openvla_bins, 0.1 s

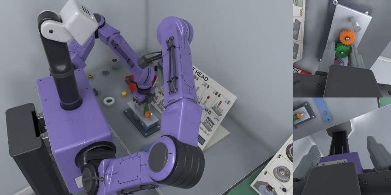R 74 -17 835, 0 72 70, 41 64 -65, 94. L -11 55 1255, 0 72 69, -74 47 -48, 28. Base. Camera 1014, 0 -72 -70

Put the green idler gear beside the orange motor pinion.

128 128 128 128 128 128 255 128 128 128 128 128 128 0 128 128 128
